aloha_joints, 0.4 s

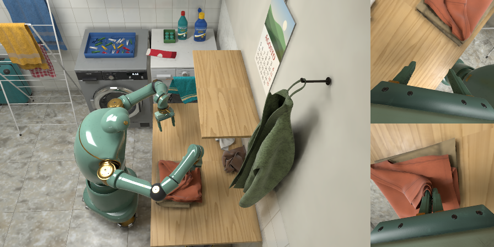R joints 118 32 -83 79 154 -138 13, 587 -188 947, -12 0 -99, 99 0 -12, 5. L joints 113 34 -58 117 146 -124 65, 461 83 1021, 14 -31 -94, -91 -42 0, 80. Torso joints 157. Base. Camera 469 -974 2450, 6 60 -80, 100 -6 3
[1.972, 0.595, -1.014, 2.042, 2.556, -2.167, 1.135, 0.73, 2.058, 0.551, -1.450, 1.387, 2.693, -2.406, 0.225, 0.04, 0.157, 0.000, 0.000, 0.000]

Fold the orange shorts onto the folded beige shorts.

[1.971, 0.596, -1.013, 2.042, 2.556, -2.167, 1.133, 0.73, 2.047, 0.523, -1.466, 1.326, 2.708, -2.423, 0.205, 0.00, 0.157, 0.000, 0.000, 0.000]
